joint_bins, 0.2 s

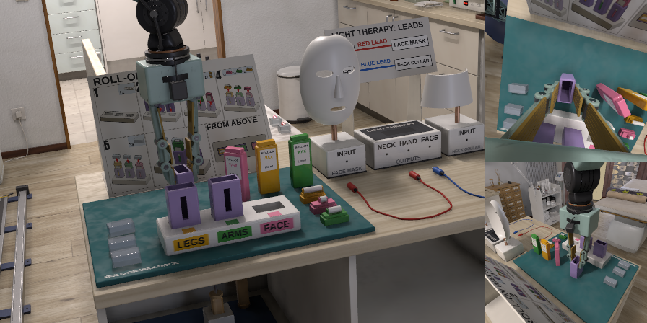R joints 27 36 113 0 31 -123, 652 -321 102, 0 0 -100, 99 11 0, 35. Torso joints 155. Camera 445 -1718 609, 22 92 -33, 96 -27 -8

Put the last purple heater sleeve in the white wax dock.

129 123 121 128 140 139 36 128
